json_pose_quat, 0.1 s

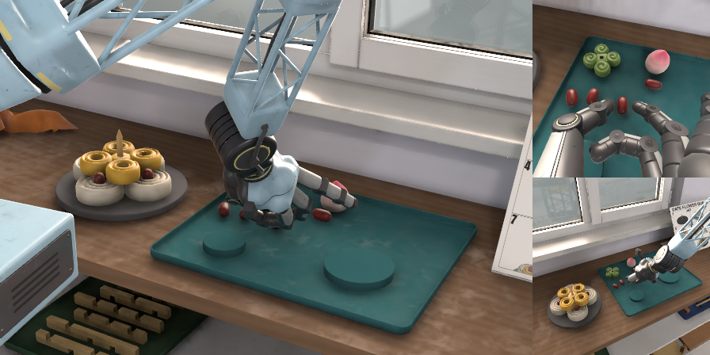R 696 -166 43, 66 4 -75, 5 -100 0, 29, tips 0 -23 176, 30 125 156, 0 29 178, -30 -25 119. Camera -548 -597 716, 85 31 -42, 35 -94 2
{"arm": {"position": [0.696, -0.166, 0.043], "rotation": [0.011, -0.934, -0.025, -0.356], "gripper": 0.029, "thumb": [0.000, -0.023, 0.176], "index": [0.030, 0.125, 0.156], "middle": [0.000, 0.029, 0.178], "ring": [-0.030, -0.025, 0.119]}}

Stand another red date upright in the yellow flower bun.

{"arm": {"position": [0.696, -0.166, 0.037], "gripper": 0.028}}
